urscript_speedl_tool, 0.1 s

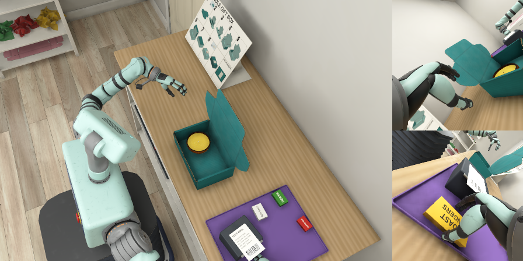R 247 1339 246, 0 100 -1, -37 1 93, 63, tips 12 0 104, 18 75 105, 4 75 105. L -69 1188 943, 58 77 -28, -69 64 34, 60, tips 12 -3 104, 18 -76 105, 3 -76 105. Base. Camera 2202, 1 84 54, 100 -1 0

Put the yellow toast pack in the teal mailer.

speedl(in_tool([0.000, 0.000, 0.000, 0.00, 0.00, 0.00]), a=5) # right
rq_move(99) # right
set_thumb([-0.003, 0.016, -0.001]) # right
set_index([0.000, -0.012, 0.000]) # right
set_middle([0.000, -0.010, 0.000]) # right
speedl(in_tool([0.000, 0.000, 0.000, 0.00, 0.00, 0.00]), a=5) # left
rq_move(65) # left
set_thumb([0.000, 0.000, 0.000]) # left
set_index([0.000, 0.000, 0.000]) # left
set_middle([0.000, 0.000, 0.000]) # left
set_base([0.000, 0.000, 0.00])
